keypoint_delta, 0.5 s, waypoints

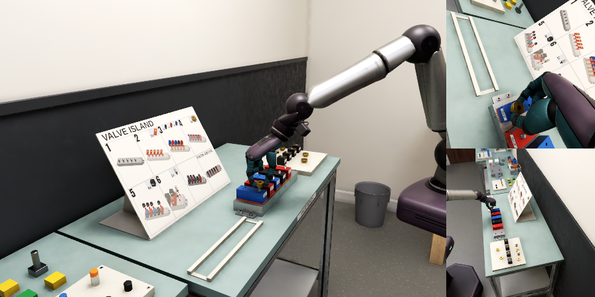R 95 378 899, -1 100 1, -98 0 -17, 9, tips 15 31 124, 16 65 125, 6 45 63, -10 43 56, -22 42 51. Base. Camera 472, -1 29 96, 100 3 0

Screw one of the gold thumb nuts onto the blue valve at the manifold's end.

R501508499490500500508500503t501513496i502488496m500500500r500499500l500500500 B500500500
